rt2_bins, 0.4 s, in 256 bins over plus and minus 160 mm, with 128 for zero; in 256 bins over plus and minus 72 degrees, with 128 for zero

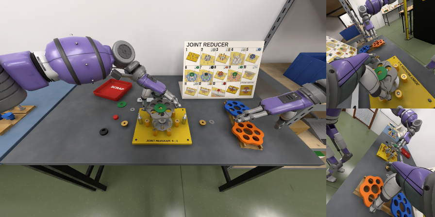R 425 -367 88, 0 -2 -100, 14 99 -2, 96, tips 15 -7 124, 27 143 98, 4 133 118, -10 35 63. L 499 27 102, -18 0 -98, 3 100 -1, 96, tips 17 1 124, 26 -142 99, 3 -127 120, -10 -35 63. Base. Head 0 45. Camera 182 0 417, 71 0 -71, 0 -100 0

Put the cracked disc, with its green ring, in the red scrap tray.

0 128 128 128 128 128 128 0 128 128 128 128 128 128 128 128 128 128 128 128 154 157 130 128 128 157 0 128 128 128 128 128 128 128 128 128 128 128 128 128 128 128 128 128
